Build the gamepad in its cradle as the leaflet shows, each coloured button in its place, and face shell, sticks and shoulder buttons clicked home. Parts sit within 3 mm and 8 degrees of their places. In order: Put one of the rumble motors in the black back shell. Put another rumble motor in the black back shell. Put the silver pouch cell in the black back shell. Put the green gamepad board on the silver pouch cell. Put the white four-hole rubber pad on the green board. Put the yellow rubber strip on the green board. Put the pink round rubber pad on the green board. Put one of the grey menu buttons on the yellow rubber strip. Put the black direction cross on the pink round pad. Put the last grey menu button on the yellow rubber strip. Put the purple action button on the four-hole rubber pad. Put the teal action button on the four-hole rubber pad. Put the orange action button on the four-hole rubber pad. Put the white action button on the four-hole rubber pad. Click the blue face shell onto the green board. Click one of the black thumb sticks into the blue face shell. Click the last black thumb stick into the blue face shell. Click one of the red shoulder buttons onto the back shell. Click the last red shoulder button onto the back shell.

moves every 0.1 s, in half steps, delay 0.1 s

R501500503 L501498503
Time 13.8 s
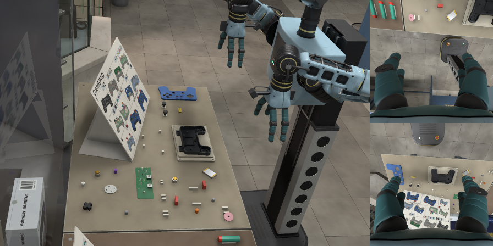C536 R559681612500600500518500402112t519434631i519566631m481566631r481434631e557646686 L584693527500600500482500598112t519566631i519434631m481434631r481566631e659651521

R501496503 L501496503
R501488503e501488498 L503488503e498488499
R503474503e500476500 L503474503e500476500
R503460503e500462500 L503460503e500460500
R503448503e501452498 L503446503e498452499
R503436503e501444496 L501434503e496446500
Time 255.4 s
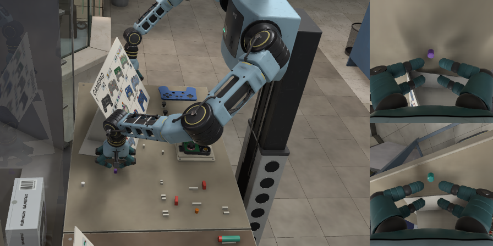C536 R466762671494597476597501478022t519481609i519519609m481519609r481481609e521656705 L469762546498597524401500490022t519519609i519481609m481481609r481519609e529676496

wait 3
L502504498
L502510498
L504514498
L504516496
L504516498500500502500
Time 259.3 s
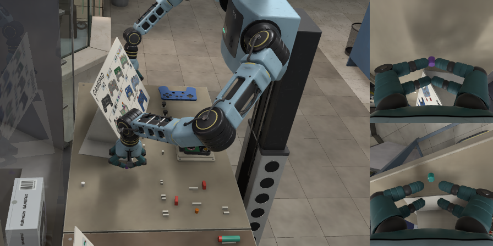C536 R466762671494597476597500478022t519481609i519519609m481519609r481481609e521656705 L481757542496597523401498489007t519512609i519488609m481492607r481508607e536673487

L637488501
L627496518
L610500539
L594500555
L580500572
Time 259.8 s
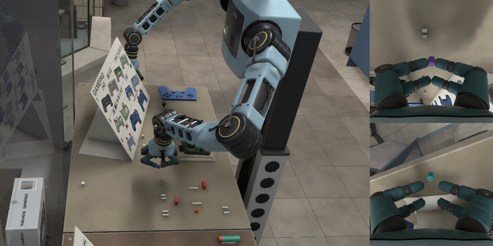C536 R467762671494597476597501478022t519481609i519519609m481519609r481481609e521656705 L508755545496597524401499489007t519512609i519488609m481492607r481508607e551669476

L569498582
L558498593
L549498600
L540500607
L535498613
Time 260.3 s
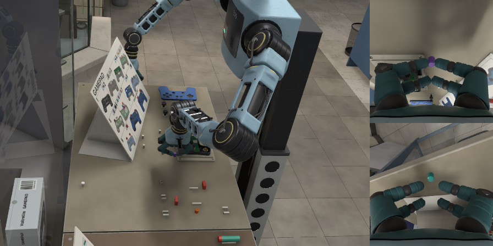C536 R466762671494597476597501478022t519481609i519519609m481519609r481481609e521656705 L519755562497597524401499490007t519512609i519488609m481492607r481508607e550676481

L531498616
L531496618
L533496618
L535496617
L542496609
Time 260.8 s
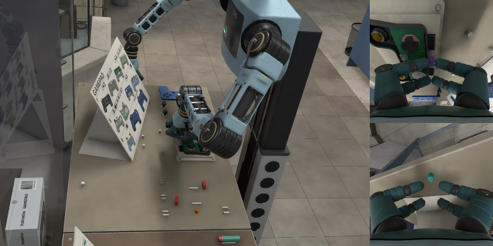C536 R466762671494597476597501478022t519481609i519519609m481519609r481481609e521656705 L526755588497597523401500490007t519512609i519488609m481492607r481508607e543690501

L545498598
L542500577
L536502558
L526508537
L516512518
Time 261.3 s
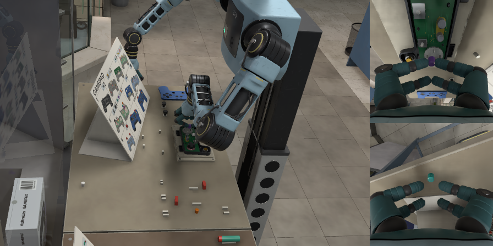C536 R466762672494597476597501478022t519481609i519519609m481519609r481481609e521656705 L533756604497597523401499490007t519512609i519488609m481492607r481508607e542696515

L509514507
L506512501
hold
hold
hold
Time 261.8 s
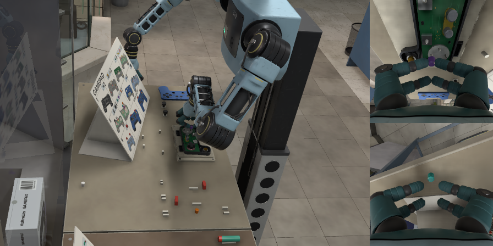C536 R466762671494597476597501478022t519481609i519519609m481519609r481481609e521656705 L534758606497597524401499490007t519512609i519488609m481492607r481508607e543696517

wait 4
L502502496
L502506496
L502508498
L500506500
L500506500
hold
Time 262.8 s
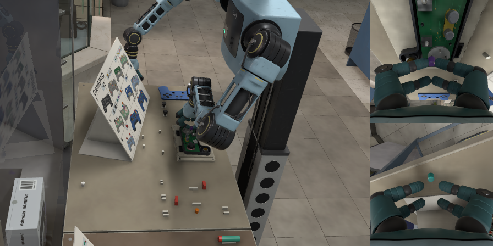C536 R466762671494597476597501478022t519481609i519519609m481519609r481481609e521656705 L534759606497597524401500490007t519512609i519488609m481492607r481508607e543697517

L502502500
hold
hold
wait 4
L502502498
L502504498
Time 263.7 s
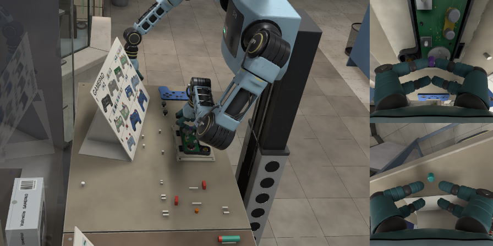C536 R466762671494597476597501478022t519481609i519519609m481519609r481481609e521656705 L534759606497597524401499490007t519512609i519488609m481492607r481508607e543697517

L502506498
L502506498i500503499
Lt500499500i500501500
Lt500501500i500499500m500499500r500501500
Lt500504500i500497500m500497500r500503500
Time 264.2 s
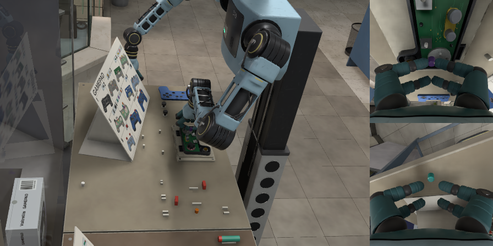C536 R466762671494597476597501478022t519481609i519519609m481519609r481481609e521656705 L534760606497597524401499490008t519512609i519488609m481492607r481508607e543697517

Lt500504500i500496499m500496500r500504500
hold
Lt500502500i500498500
hold
hold
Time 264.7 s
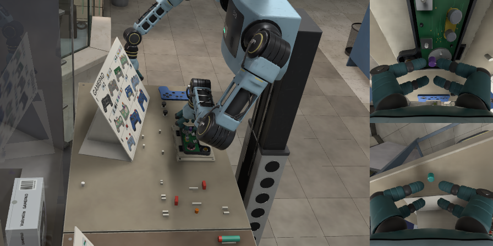C536 R466762671494597476597501478022t519481609i519519609m481519609r481481609e521656705 L534761606497597524401499490016t519516609i519484609m481488607r481512607e543697517

L502496498
L502490498
L502478498m500498501r500503501
L502472496t500499500m500497501
L503472492500498500500m500497502r500503502
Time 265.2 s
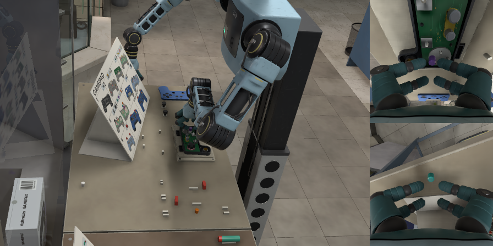C536 R466762671494597476597501478022t519481609i519519609m481519609r481481609e521656705 L534758606497597524401499490017t519517609i519484609m481487607r481513607e543696517

L502480484500496500500r500502501
L500488464498490500500m500498501
L499496437498482500500
L498500407496472500500
L499502383496466498500t500503500i500497500m500497500r500504500
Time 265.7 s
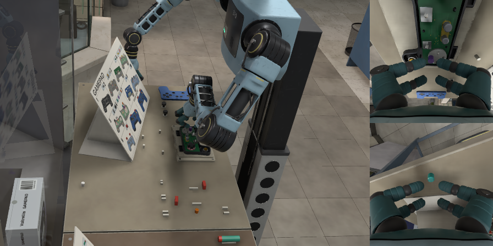C536 R466762672494597476597500478022t519481609i519519609m481519609r481481609e521656705 L534755599495597523401499483016t519516609i519484609m481484609r481515609e545695509

L497502367494462497500m500497500
L498502361494460497500
L498502357494458497500
L498502355494458497500
L499502353494458497500
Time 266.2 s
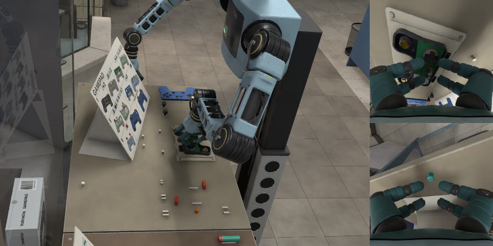C536 R466762671494597476598501478022t519481609i519519609m481519609r481481609e521656705 L533756572492598518410500456021t519519609i519481609m481481609r481519609e555684487

L498502355494458497500
L496500355494458497500
L498500357494458497500
L498500357494458497500
L500502357494458495500
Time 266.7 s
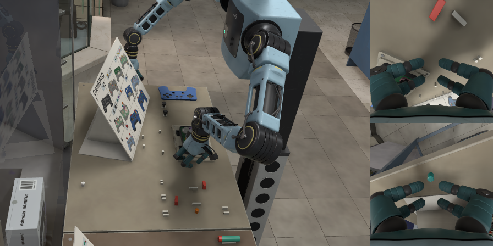C536 R466762671494597476597501478022t519481609i519519609m481519609r481481609e521656705 L532756545489599512425500434022t519519609i519481609m481481609r481519609e564670474

L500502357496458496500
L498506357496460496500
L499514367496462498500
L499524381496466498500
L500530409498474498500
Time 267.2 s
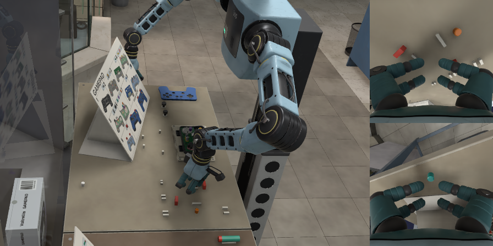C536 R467762671494597476597501478022t519481609i519519609m481519609r481481609e521656705 L532758513490599506450501414022t519519609i519481609m481481609r481519609e573650466

L501534436498482498500
L502528464
L504520484
L502512496
hold
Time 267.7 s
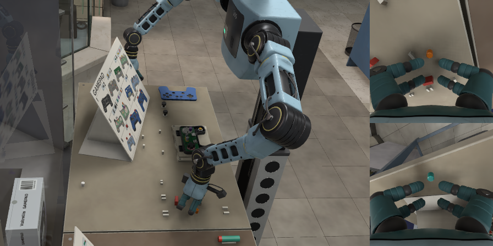C536 R466762671494597476597501478022t519481609i519519609m481519609r481481609e521656705 L532763503491599505459501409022t519519609i519481609m481481609r481519609e573651466

L502502500
hold
hold
R502504502
R502510502
R502514504
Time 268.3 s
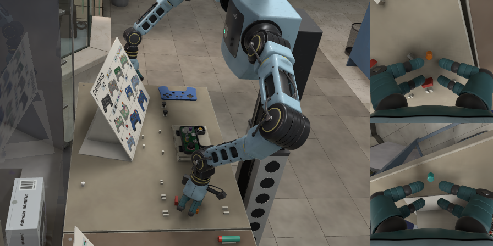C536 R466763671494597476598501478022t519481609i519519609m481519609r481481609e521656705 L532764503491599505459500409022t519519609i519481609m481481609r481519609e573651466

R500518504
R502516502
R502514500
R502508500
R502506500
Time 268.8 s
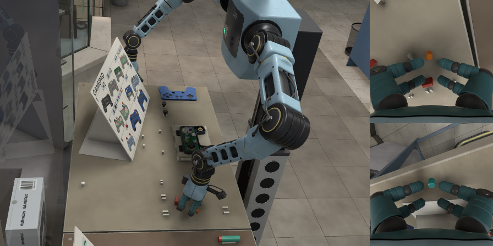C536 R466766672494597476598500478022t519481609i519519609m481519609r481481609e520658703 L532764503491599505459500409022t519519609i519481609m481481609r481519609e573651466

hold
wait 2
Rt500505500i500495500m500495500r500505500
hold
Rt500505500i500495500m500495500r500505500
Rt500505500i500495500m500495500r500505500
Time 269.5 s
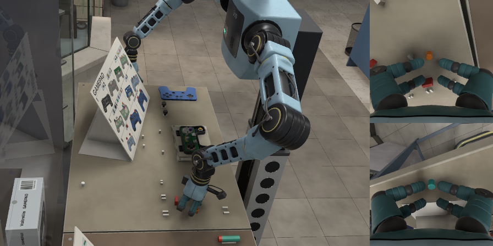C536 R466767672494597476597501478016t519484609i519516609m481516609r481484609e520658703 L532764503491599505459500409022t519519609i519481609m481481609r481519609e573651466

Rt500504500i500495500m500496500r500505500
Rt500501499i500498499m500498499r500502499
Rt500502498i500496497m500497497r500502498
hold
Rt500503499i500496498m500497499r500502499
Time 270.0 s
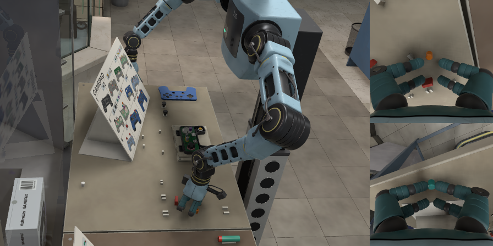C536 R466767672494597476597501478008t519488609i519512609m481510608r481489608e520658703 L532764503491599505459500409022t519519609i519481609m481481609r481519609e573651466

Rt500502499i500498499m500499500r500501500
hold
R502498500
R502496500
R502490500
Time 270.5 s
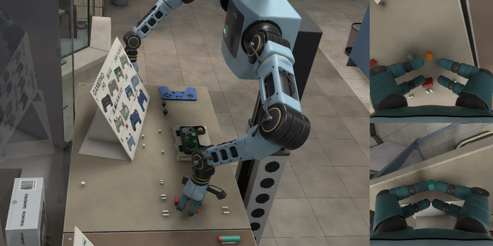C536 R466767672494597476597501478008t519488609i519513609m481509607r481490607e520658703 L532764503491599505459500409022t519519609i519481609m481481609r481519609e573651466

R504482500
R516470502500502500500
R534460504500506500500
R566454505500512500500
R598458507500516500500
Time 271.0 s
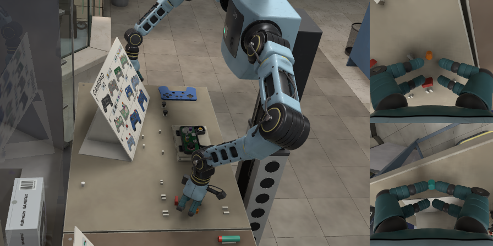C536 R469762672493597477597501476008t519488609i519513609m481509607r481490607e525654708 L532764503491599505459500409022t519519609i519481609m481481609r481519609e573651466

R623470502500522500500
R634482491498526500500i500497498
R632490475498530498500t500502499i500496498m500499500r500501500
R623496464498532498500
R608498450498532498500t500503499i500495498
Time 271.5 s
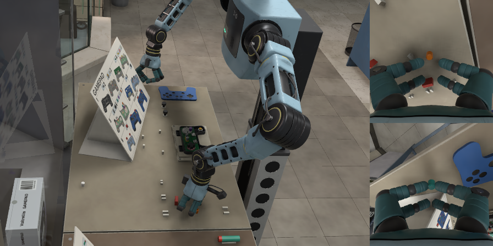C536 R493757671489597479591501459008t519488609i519512609m481508607r481490607e540646716 L532764503491599505459500409022t519519609i519481609m481481609r481519609e573651466

R594500438498532500500
R577500424498532500500
R564498415498532500500r500501499
R551496407498532500500
R540496400498532500500e456546477
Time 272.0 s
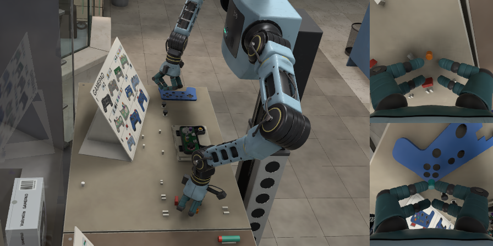C536 R511757657485597482580501440007t519488609i519512609m481508607r481491607e541649716 L532764503491599505459500409022t519519609i519481609m481481609r481519609e573651466

R532498393498532500500
R527498388498532500500
R523498384498532500500
R519498383500532502500
R520496381500532502500
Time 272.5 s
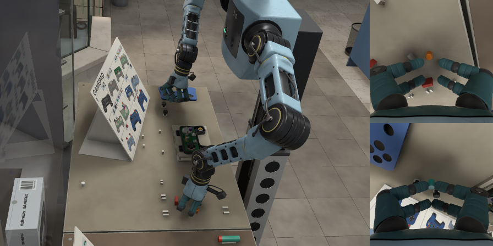C536 R516757635482597484565500424007t519488609i519512609m481508607r481492606e529663707 L532764503491599505459500409022t519519609i519481609m481481609r481519609e573651466

R519496383500532500500
R521496384500532500500
R523496386500532500500
R529496391498532500500
R534498397498530500500e491570398
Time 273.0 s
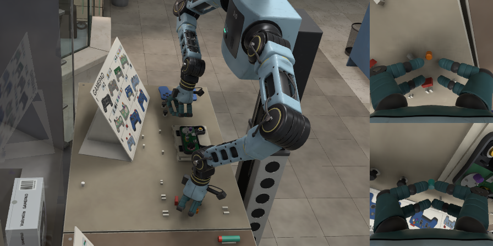C536 R519756614479597489548501412007t519489609i519512609m481508607r481492606e523678692 L532764503491599505459500409022t519519609i519481609m481481609r481519609e573651466

R534498415498526502500e498556411
R530498433500522502500
R523500456
R515500476500508500500
R509504491498504500500
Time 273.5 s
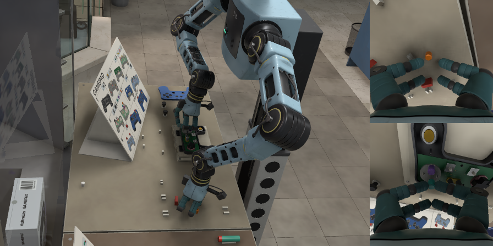C536 R525756596477597493530501405007t519489609i519512609m481508607r481492606e523690673 L532764502491599505459500409022t519519609i519481609m481481609r481519609e573651466

R504506498
R504508500
hold
hold
R502502502
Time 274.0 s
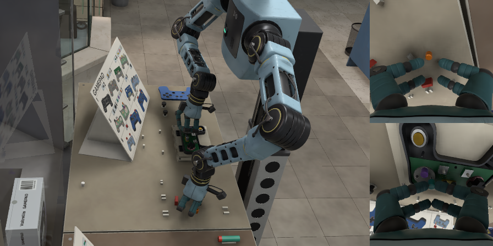C536 R526757595477597493529500404007t519489609i519512609m481508607r481492606e523691673 L532764503491599505459500409022t519519609i519481609m481481609r481519609e573651466

hold
hold
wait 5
R502500504
R501500506
hold
